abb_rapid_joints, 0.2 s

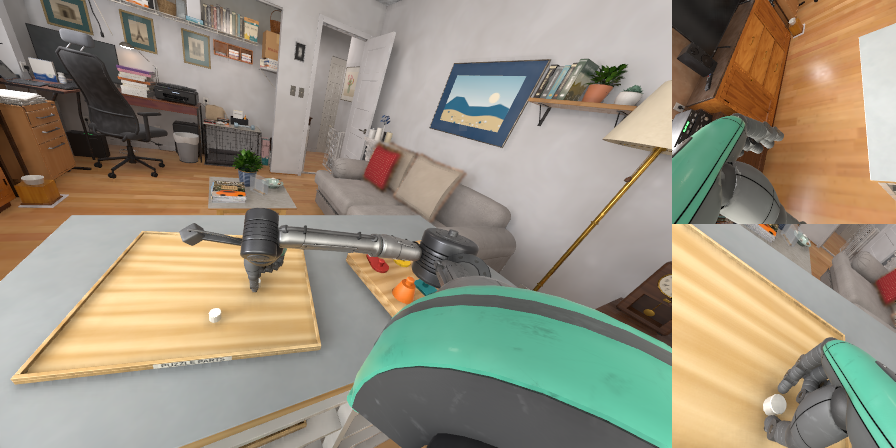R joints 59 76 -49 131 43 -98 94, 484 -330 28, 1 0 -100, 68 -74 1, 14, tips 15 26 124, 15 68 125, 6 43 74, -10 40 66, -21 39 60. L joints 126 55 -53 109 89 -115 51, 447 220 385, 0 0 -100, -100 0 0, 96, tips 15 12 123, 21 -106 124, 4 -106 125, -13 -107 122, -28 -104 102. Torso joints 151. Base. Head -55 20. Camera 178 -76 416, 43 -77 -47, -79 -57 21
T_ROB_R: MoveAbsJ [59.4,75.7,-48.8,130.6,42.5,-97.8,94.2], vmax, fine, tool0;
T_ROB_R: g_MoveTo 14.2;
T_ROB_R: Set_thumb [15.2,26.1,124.1];
T_ROB_R: Set_index [15.5,67.5,125.2];
T_ROB_R: Set_middle [6.4,43.1,73.6];
T_ROB_R: Set_ring [-9.6,40.4,66.0];
T_ROB_R: Set_little [-21.5,38.8,59.8];
T_ROB_L: MoveAbsJ [126.2,54.9,-53.1,108.9,88.9,-115.5,50.9], vmax, fine, tool0;
T_ROB_L: g_MoveTo 96.0;
T_ROB_L: Set_thumb [15.1,12.0,123.1];
T_ROB_L: Set_index [21.1,-105.7,124.2];
T_ROB_L: Set_middle [4.0,-106.2,125.3];
T_ROB_L: Set_ring [-12.5,-106.9,121.5];
T_ROB_L: Set_little [-28.1,-104.4,102.2];
Set_torso [151.2];
Set_base [0.0,0.0,0.0];
Set_head [-55.2,20.3];

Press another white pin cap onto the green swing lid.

T_ROB_R: g_MoveTo 8.8;
T_ROB_R: Set_thumb [15.2,30.1,124.1];
T_ROB_R: Set_index [15.5,63.5,125.2];
T_ROB_R: Set_middle [6.3,43.5,73.6];
T_ROB_R: Set_little [-21.3,38.7,59.8];
Set_base [-0.1,0.0,0.0];
